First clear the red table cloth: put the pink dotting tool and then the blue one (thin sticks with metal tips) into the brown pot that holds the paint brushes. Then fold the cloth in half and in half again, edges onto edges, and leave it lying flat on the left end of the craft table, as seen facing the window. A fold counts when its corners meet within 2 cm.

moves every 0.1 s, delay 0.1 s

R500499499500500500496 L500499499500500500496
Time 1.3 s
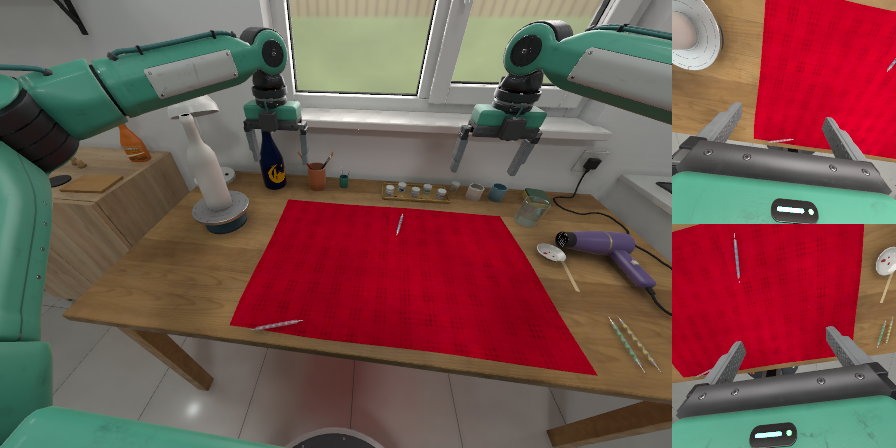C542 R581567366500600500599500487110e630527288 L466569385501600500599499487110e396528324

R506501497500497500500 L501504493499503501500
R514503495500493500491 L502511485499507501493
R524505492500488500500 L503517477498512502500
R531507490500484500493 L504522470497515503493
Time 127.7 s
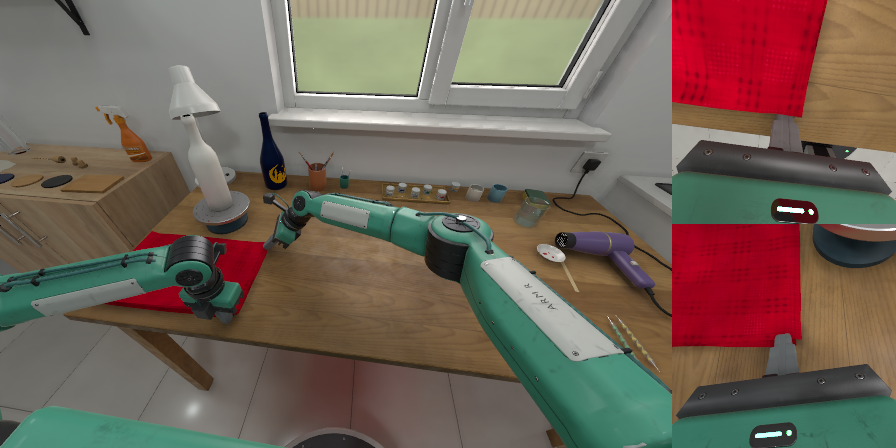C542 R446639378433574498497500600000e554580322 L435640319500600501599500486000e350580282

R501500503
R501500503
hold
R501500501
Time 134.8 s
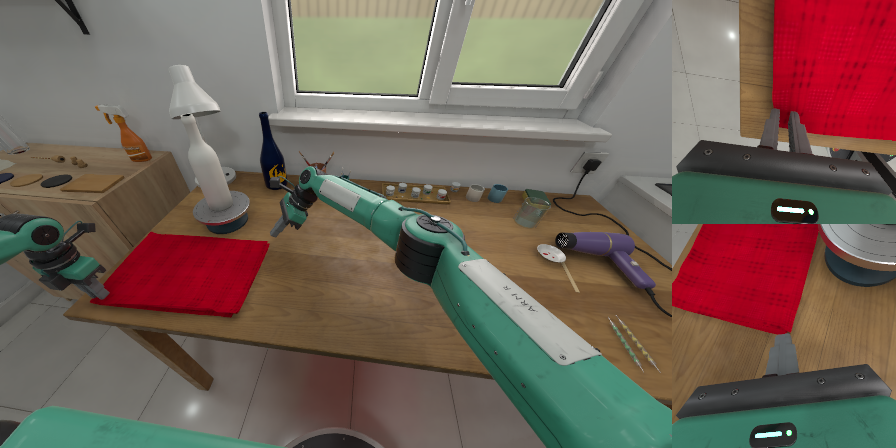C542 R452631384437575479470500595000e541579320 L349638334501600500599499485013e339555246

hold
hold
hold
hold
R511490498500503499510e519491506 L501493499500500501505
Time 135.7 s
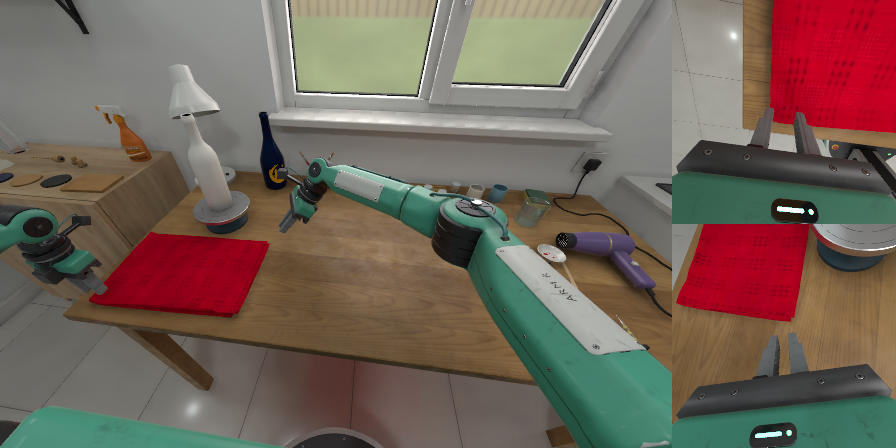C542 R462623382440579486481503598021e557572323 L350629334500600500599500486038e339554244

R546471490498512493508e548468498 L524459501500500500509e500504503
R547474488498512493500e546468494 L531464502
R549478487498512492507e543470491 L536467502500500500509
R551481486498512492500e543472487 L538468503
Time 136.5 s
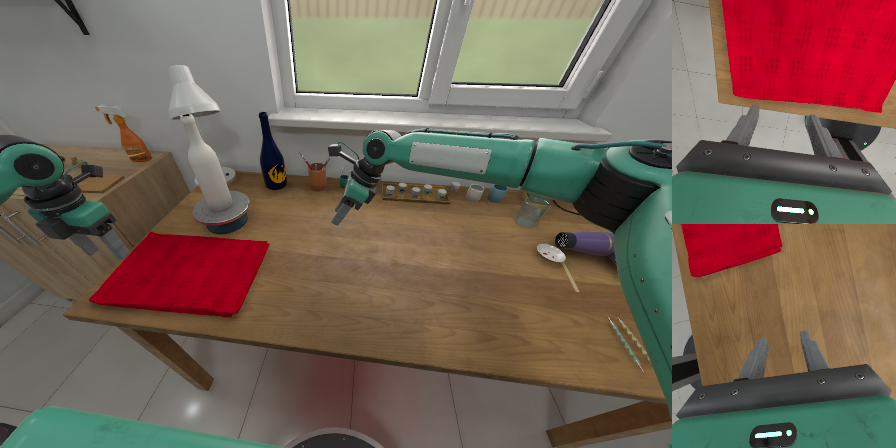C542 R507602371457590503522507597052e604542313 L380597337500600500599501486075e340559254

R551483484499511492508e531475477 L536470502500500499506
R551483485499512492500e529478477 L531475502
R551483485498512492508e527480476 L523481502
R551482485498512493500e526481474 L514489500
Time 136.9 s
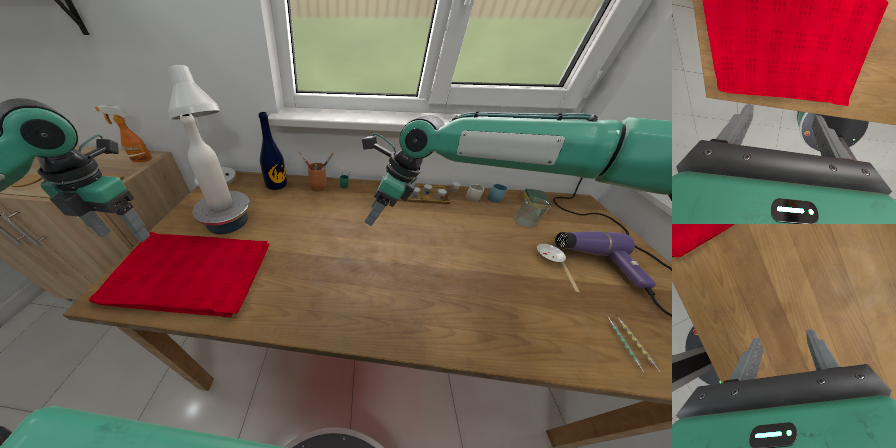C542 R526596365467594508538505592068e615534304 L392587338500600500599500486081e341563264

R551482484498512492507e525484473 L505496499
R551482484498511492500e524486473
R549483485498511493505e522488474
R543486487499510494500e517490477
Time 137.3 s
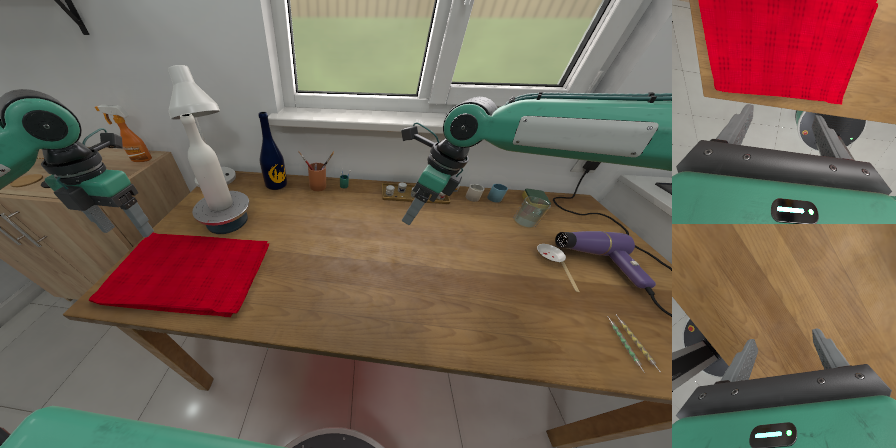C542 R548588358479597511554502584080e627526292 L394585338501600500599499485081e342563268

R534489490499508494500
R519493494
hold
hold
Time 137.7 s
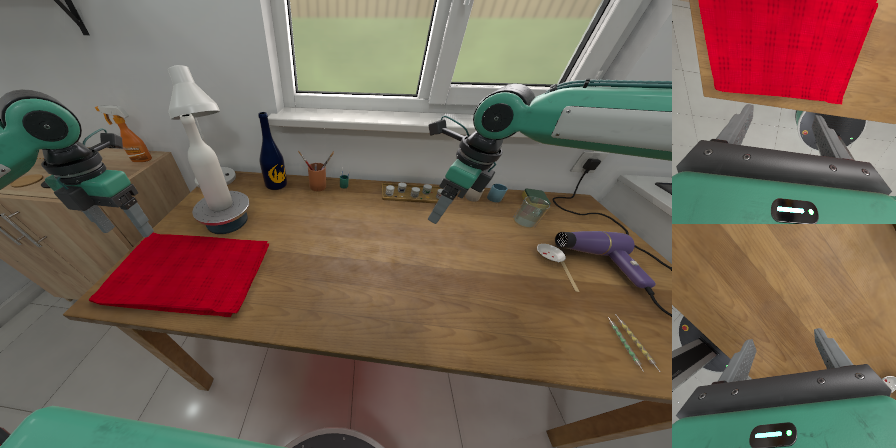C542 R559585355486598511562500578080e633523284 L394585338501600500599499485081e342563268

hold
R501499499
hold
hold
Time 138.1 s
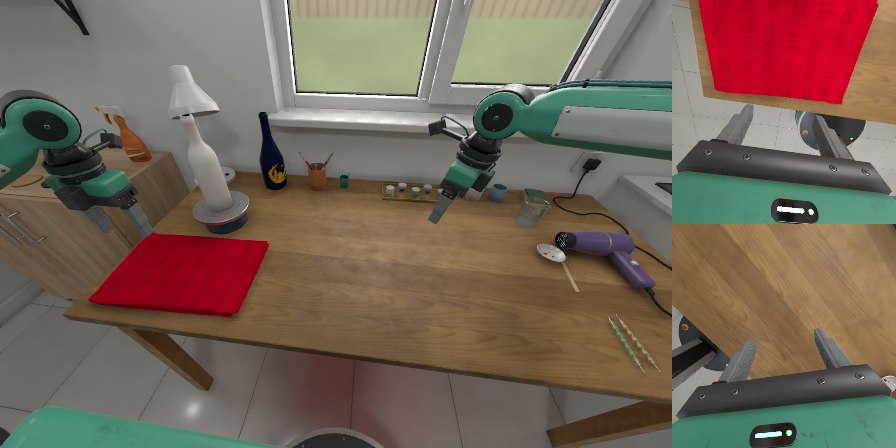C542 R559585355487598511562500578080e633523284 L394585338501600500599499485081e342563268

hold
hold
hold
hold
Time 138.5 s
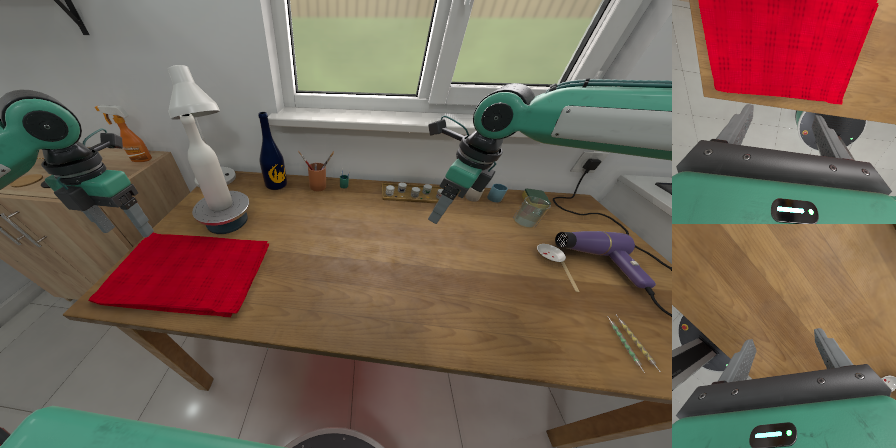C542 R559585355487598511562500578080e633523284 L394585338501600500599499485081e342563268

done
